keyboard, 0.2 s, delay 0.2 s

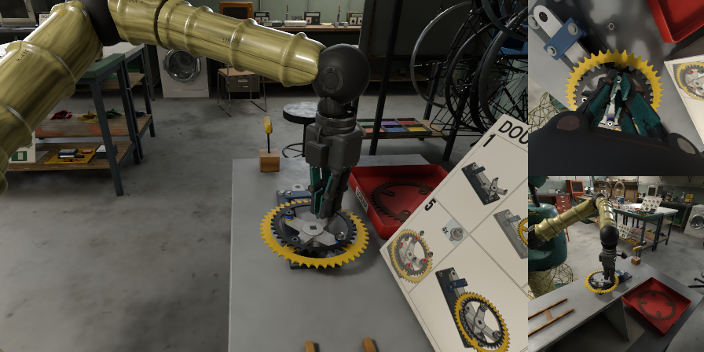R 115 345 521, 0 100 0, 66 0 -75, 8. Base. Camera 1312, 0 48 87, 100 0 0

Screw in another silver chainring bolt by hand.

> a1 w3 e12 x2
